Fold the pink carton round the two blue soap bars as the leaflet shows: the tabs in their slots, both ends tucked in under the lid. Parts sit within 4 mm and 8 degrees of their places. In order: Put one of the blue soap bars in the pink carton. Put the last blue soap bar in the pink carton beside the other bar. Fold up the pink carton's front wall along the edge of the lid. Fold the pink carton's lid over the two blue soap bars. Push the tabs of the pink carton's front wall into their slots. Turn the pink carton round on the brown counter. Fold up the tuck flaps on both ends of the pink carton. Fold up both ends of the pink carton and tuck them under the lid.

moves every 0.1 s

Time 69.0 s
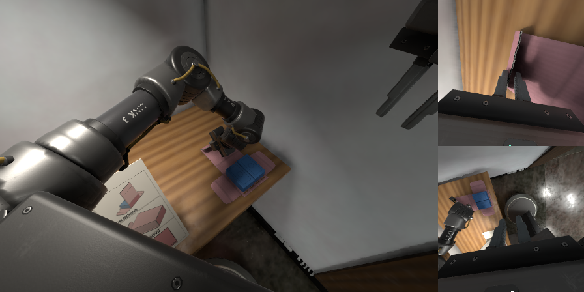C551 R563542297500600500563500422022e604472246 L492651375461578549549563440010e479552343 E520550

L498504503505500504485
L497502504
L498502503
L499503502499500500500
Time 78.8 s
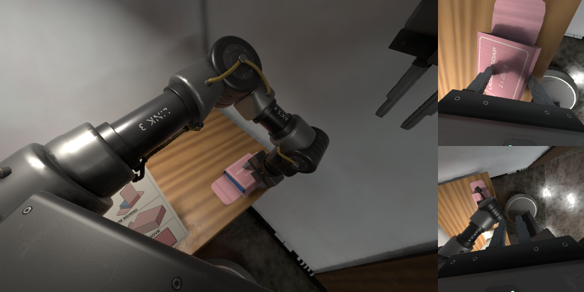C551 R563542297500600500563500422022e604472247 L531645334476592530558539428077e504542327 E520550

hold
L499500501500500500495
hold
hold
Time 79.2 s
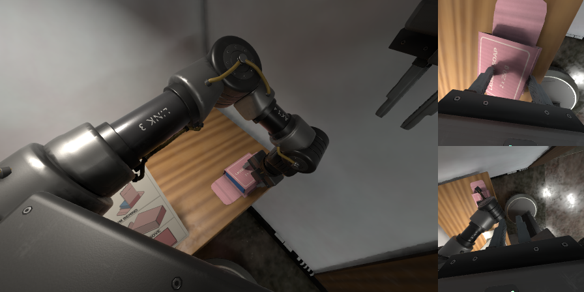C551 R563542297500600500563500422022e604472246 L531645334476592530558539428073e504542327 E520550

hold
L500501499
L500503499
L500505500
L500505500
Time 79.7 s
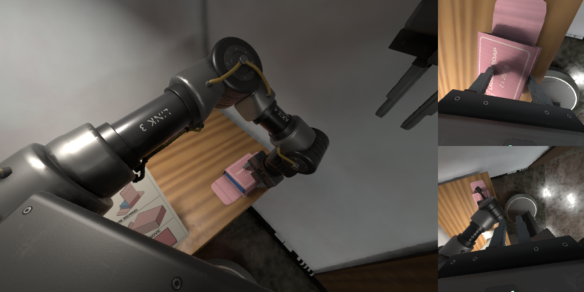C551 R563542297500600500563500422022e604472247 L531646334476592530558539428073e504543327 E520550

hold
hold
hold
L498501502499500499500
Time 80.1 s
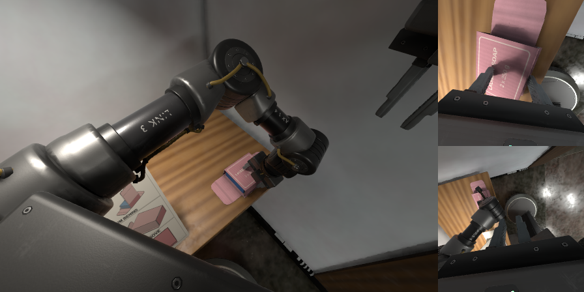C551 R563542297500600500563500422022e604472247 L531646334475592531558539428073e504543327 E520550

L498501503498500499500
L497501504
L497502504
L496502504
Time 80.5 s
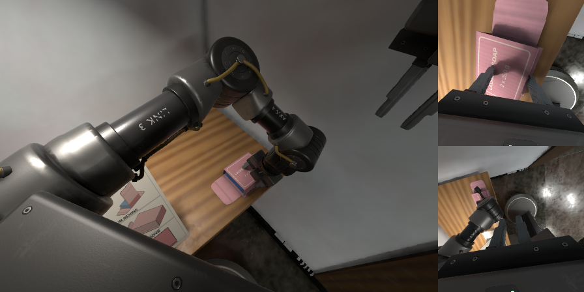C551 R563542297500600500563500422022e604472247 L530646334476593529558538428072e503543328 E520550

L496502504
L496503504
L496503504
L497504503
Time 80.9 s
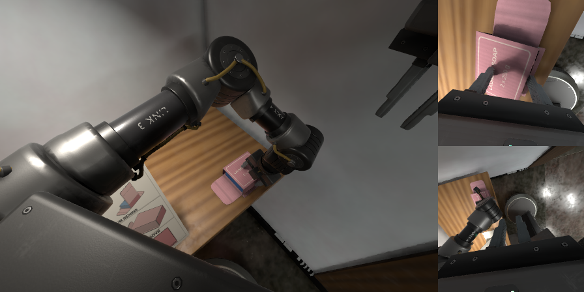C551 R563542297500600500563500422022e604472247 L529646335476593529558538428072e502543329 E520550

hold
L499505502
hold
hold
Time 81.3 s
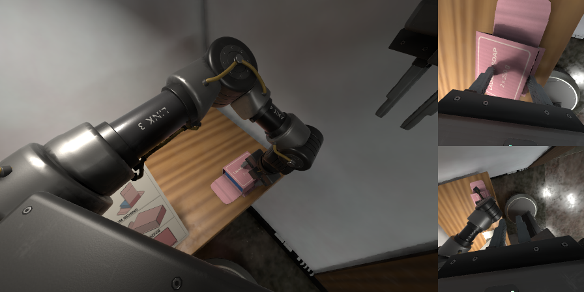C551 R563542297500600500563500422022e604472247 L529646336476592530558538428073e502543329 E520550

L500496500499500499508
L500486499499500499511
L496472497498500498500
L489466494497500497519
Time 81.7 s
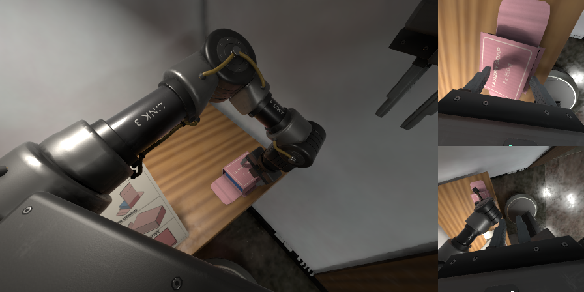C551 R563542297500600500563500422022e604472246 L529642335477593529558537428084e500539329 E520550

L474474488492500494500e461472522
L460490482488500491513
L453504477485500489500
L452510475485500489500
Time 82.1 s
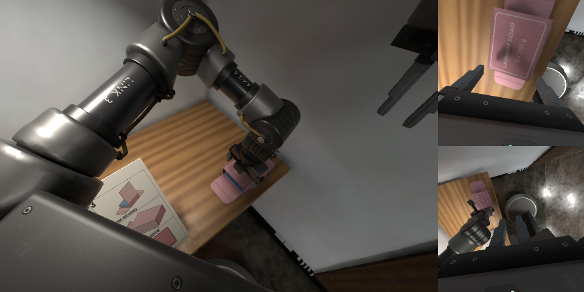C551 R563541297500600500563500422022e604472246 L516635329487598517561521424110e481531340 E520550

L454516474486500490500
L458517475488500491500
L472512482492500494500
hold
